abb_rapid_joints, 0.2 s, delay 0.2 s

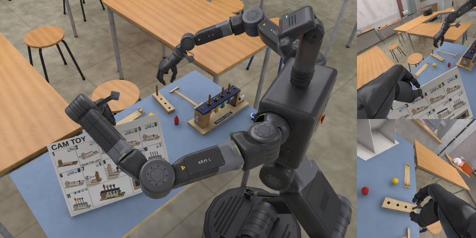R joints 100 30 -119 69 -57 34 153, 621 -138 882, 0 1 -100, 65 76 1, 24, tips 14 28 124, 23 66 125, 6 67 125, -10 40 66, -22 40 60. L joints 86 57 -64 69 112 -82 -20, 538 327 1053, -22 -26 -94, -76 65 0, 0, tips 15 -38 125, 16 -55 126, 6 -43 74, -10 -40 66, -21 -39 59. Torso joints 278. Base. Camera -96 866 1878, 38 -59 -72, -84 -54 0
T_ROB_R: MoveAbsJ [99.6,30.5,-118.6,68.9,-57.1,33.5,152.9], vmax, fine, tool0;
T_ROB_R: g_MoveTo 23.7;
T_ROB_R: Set_thumb [14.5,27.6,123.8];
T_ROB_R: Set_index [23.3,66.1,125.2];
T_ROB_R: Set_middle [6.3,66.6,125.2];
T_ROB_R: Set_ring [-9.8,39.8,66.3];
T_ROB_R: Set_little [-21.6,39.5,60.0];
T_ROB_L: MoveAbsJ [86.4,56.7,-63.7,69.4,111.9,-82.2,-20.4], vmax, fine, tool0;
T_ROB_L: g_MoveTo 0.0;
T_ROB_L: Set_thumb [15.4,-38.0,124.6];
T_ROB_L: Set_index [16.1,-55.5,125.7];
T_ROB_L: Set_middle [6.4,-43.3,74.3];
T_ROB_L: Set_ring [-9.7,-40.5,65.9];
T_ROB_L: Set_little [-21.5,-39.2,59.2];
Set_torso [277.9];
Set_base [0.0,0.0,0.0];

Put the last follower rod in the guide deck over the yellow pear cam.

T_ROB_R: MoveAbsJ [93.8,18.3,-119.3,46.3,-55.2,34.6,158.8], vmax, fine, tool0;
T_ROB_R: g_MoveTo 23.8;
T_ROB_R: Set_thumb [14.6,27.5,123.8];
T_ROB_R: Set_index [23.3,66.2,125.2];
T_ROB_R: Set_middle [5.5,67.0,125.2];
T_ROB_R: Set_ring [-9.8,39.7,66.4];
T_ROB_R: Set_little [-21.5,39.5,60.1];
T_ROB_L: MoveAbsJ [86.4,56.8,-63.7,69.6,111.9,-82.1,-20.3], vmax, fine, tool0;
T_ROB_L: Set_thumb [15.3,-38.0,124.6];
T_ROB_L: Set_index [16.8,-56.0,125.9];
T_ROB_L: Set_middle [6.4,-43.5,73.8];
T_ROB_L: Set_ring [-9.8,-39.8,65.3];
T_ROB_L: Set_little [-21.3,-39.2,59.2];
